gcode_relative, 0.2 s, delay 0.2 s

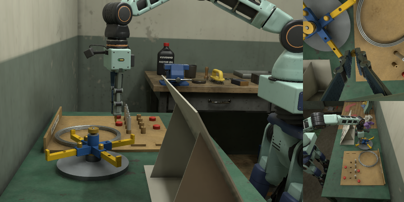R 620 71 995, 0 0 -100, 24 -97 0, 12. Base. Camera 640 1147 1249, -12 -97 -21, -99 11 4

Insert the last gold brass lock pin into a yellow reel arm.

G91 G1 X8.5 Y28.4 Z-0.7 A0.0 B0.0 C0.0 S7.0
